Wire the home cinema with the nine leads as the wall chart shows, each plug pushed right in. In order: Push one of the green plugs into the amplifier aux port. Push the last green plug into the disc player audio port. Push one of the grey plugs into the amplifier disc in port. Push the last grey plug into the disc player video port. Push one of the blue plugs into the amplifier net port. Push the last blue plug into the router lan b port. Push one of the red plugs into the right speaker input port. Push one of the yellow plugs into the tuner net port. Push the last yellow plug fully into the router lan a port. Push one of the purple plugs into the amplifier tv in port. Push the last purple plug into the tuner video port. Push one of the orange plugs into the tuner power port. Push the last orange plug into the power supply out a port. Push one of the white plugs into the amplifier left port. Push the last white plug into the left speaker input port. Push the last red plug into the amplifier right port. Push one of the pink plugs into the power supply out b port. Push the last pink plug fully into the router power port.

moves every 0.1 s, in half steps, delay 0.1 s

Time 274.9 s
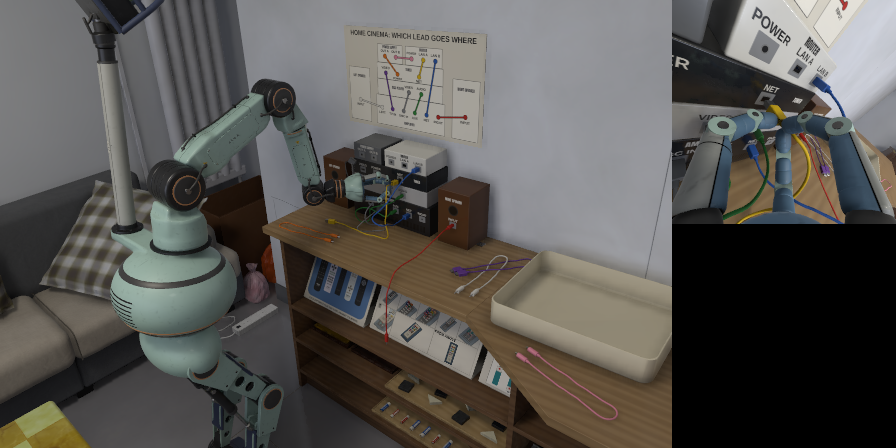C527 R530685680599502511511493401006t500483642i508502636m493503636e447601655

R505500504
R505500504
R506500507
R506500507
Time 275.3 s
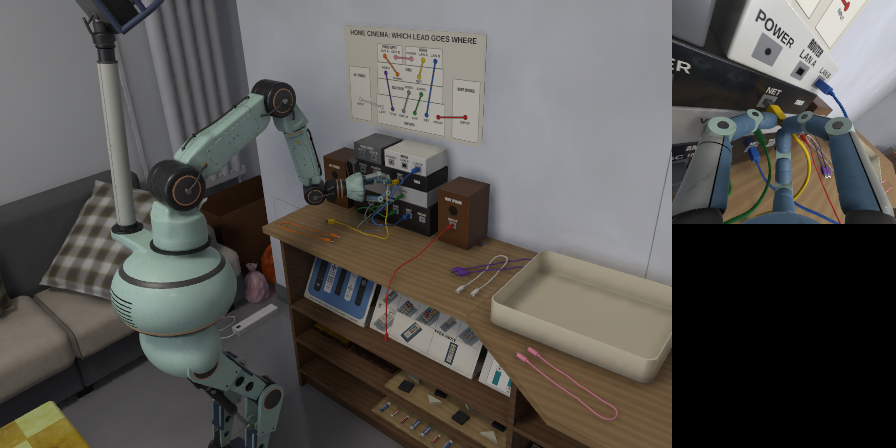C527 R531685681599502511511493401006t500483642i508502636m493503636e447601656

R505500504t500490499
R505500504t500489499
R503500503
Rt500502498
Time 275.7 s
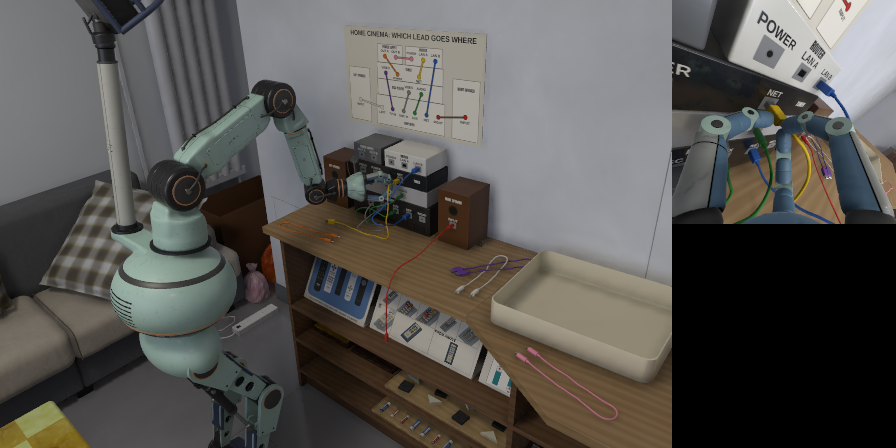C527 R532685682599502511511493401010t500476641i508502636m493503636e447602656

Rt500506499
R501500503t500506499
R504500506
R507500509
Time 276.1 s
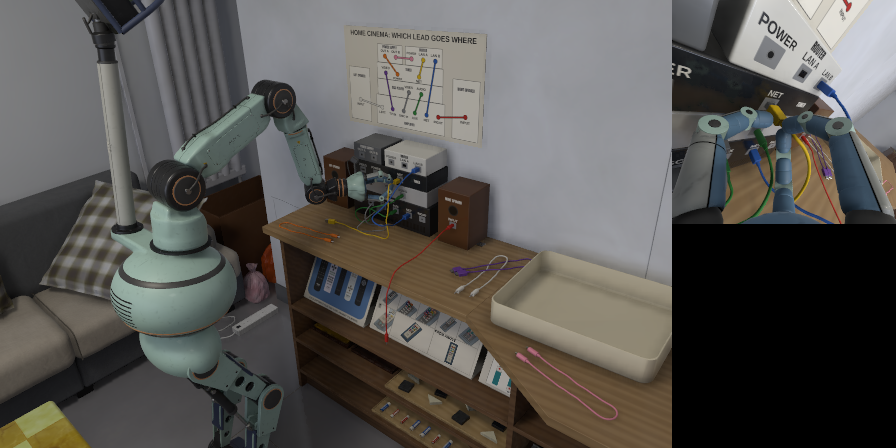C527 R532685682599502511511493401009t500478640i508502636m493503636e447602656

R508500512
R509500515
R511502515
R509502515
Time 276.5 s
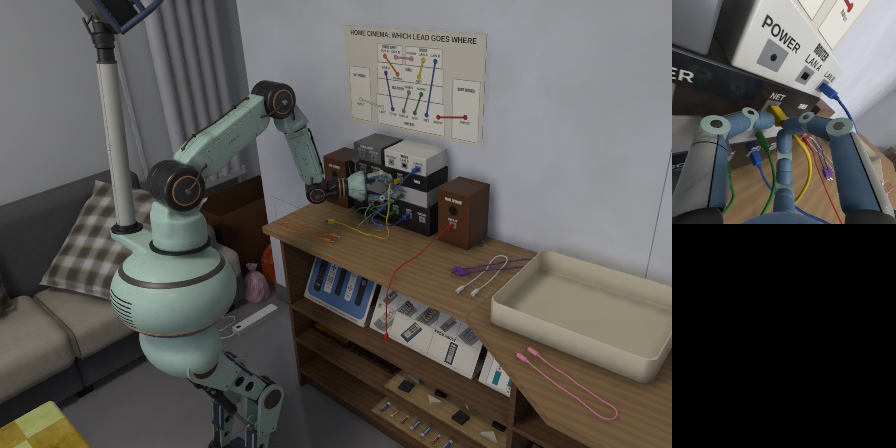C527 R533685683599502511511493401009t500479639i508503636m493505636e447603656

hold
Rt500501500
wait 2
Rt500501493i509505495m490504495
R503500508i511506494m488504494
